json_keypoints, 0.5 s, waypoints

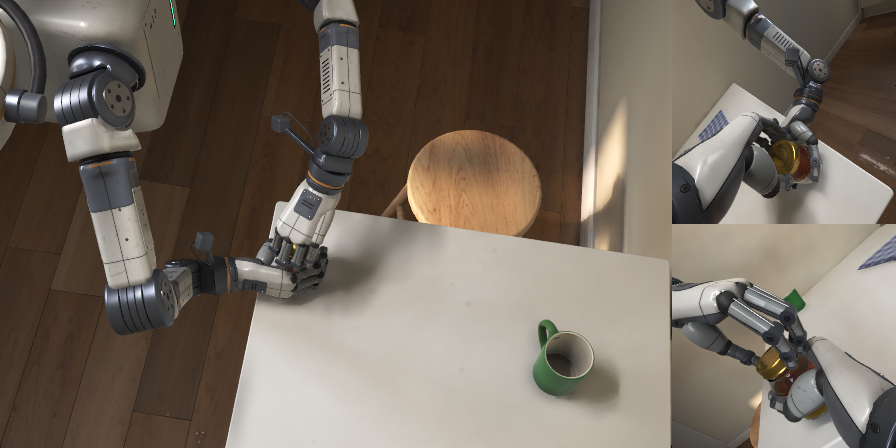R 347 -152 49, 54 82 -19, 84 -55 2, 33, tips 19 22 121, 22 71 123, 4 68 124, -13 75 121, -27 83 109. L 327 -173 96, 0 0 -100, 40 91 0, 48, tips 3 -16 123, 25 -76 125, 6 -82 126, -13 -75 122, -28 -74 109. Camera 454 -872 1528, -4 46 -89, 99 15 3
{"right": {"points": [282.5, -250.3, 71.2, 325.2, -137.4, 48.1, 369.6, -166.5, 49.1], "thumb": [19.4, 21.6, 121.0], "index": [22.0, 71.3, 122.7], "middle": [3.8, 68.2, 123.8], "ring": [-12.6, 74.6, 121.2], "little": [-27.0, 83.4, 109.5]}, "left": {"points": [327.3, -173.0, 216.2, 340.7, -141.6, 96.3, 313.2, -203.7, 96.2], "thumb": [3.2, -15.9, 122.9], "index": [25.4, -75.7, 125.1], "middle": [6.1, -82.1, 126.0], "ring": [-13.4, -75.4, 121.9], "little": [-27.9, -74.4, 109.4]}}

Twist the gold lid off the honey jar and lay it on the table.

{"right": {"points": [278.9, -250.2, 64.6, 328.6, -141.7, 41.5, 360.5, -163.2, 41.4], "thumb": [21.7, 69.7, 99.6], "index": [20.0, 42.6, 114.4], "middle": [4.8, 59.3, 119.8], "ring": [-12.5, 66.7, 120.0], "little": [-27.0, 79.9, 110.0]}, "left": {"points": [332.2, -173.2, 215.6, 325.1, -146.9, 95.7, 338.1, -198.2, 95.4], "thumb": [28.6, -75.8, 91.3], "index": [19.7, -44.9, 115.0], "middle": [4.5, -55.2, 117.0], "ring": [-11.9, -63.7, 119.5], "little": [-27.8, -74.3, 109.4]}}
